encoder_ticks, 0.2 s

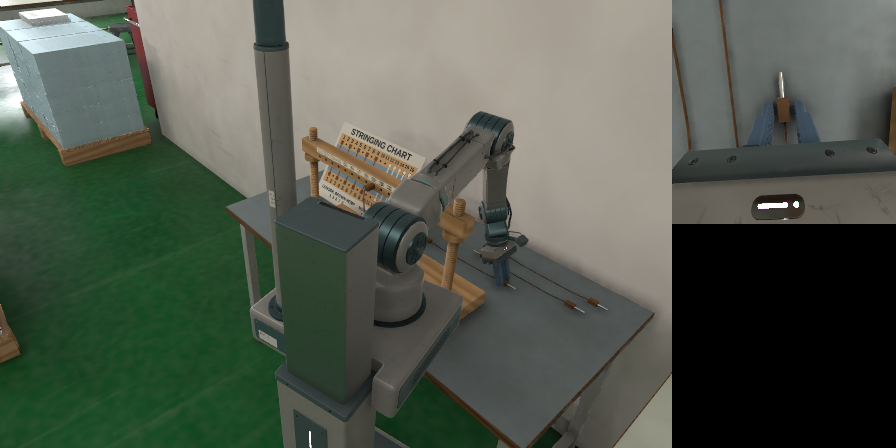R joints 6 71 4 83 -41 36 -46, 601 -106 17, -8 -33 -94, -97 23 0, 24. Torso joints 608. Base. Camera -628 -365 977, 68 49 -55, 58 -81 0
2113,2859,2089,2991,1579,2462,1530,24,608,0,0,2048

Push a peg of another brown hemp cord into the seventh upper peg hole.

2113,2859,2089,2991,1579,2462,1530,0,608,0,0,2048
